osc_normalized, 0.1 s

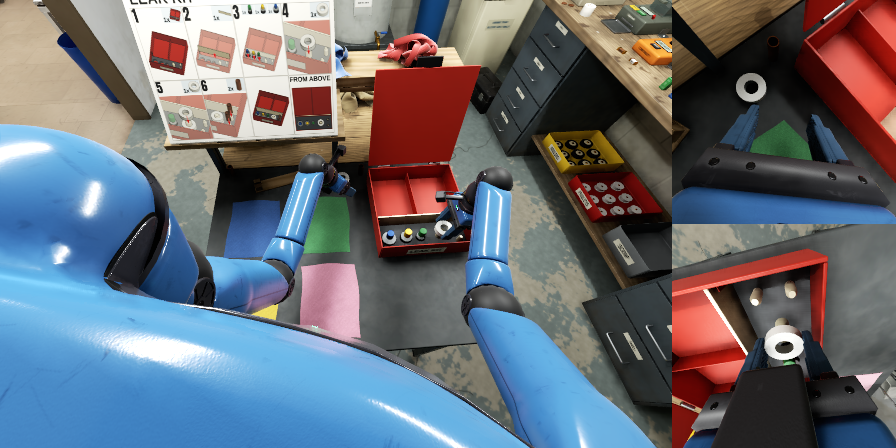R 607 -91 82, -11 18 -98, -87 -49 1, 51. L 627 260 69, 51 -19 -84, -35 -94 0, 68. Base. Head 26 60. Camera 90 29 825, 45 22 -87, 44 -90 0

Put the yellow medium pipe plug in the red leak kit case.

[0.002, 0.001, 0.002, 0.000, 0.000, 0.000, 0.16, 0.093, 0.054, -0.037, 0.002, 0.000, -0.003, -0.52, 0.000, 0.000, 0.000, 0.000, 0.000]
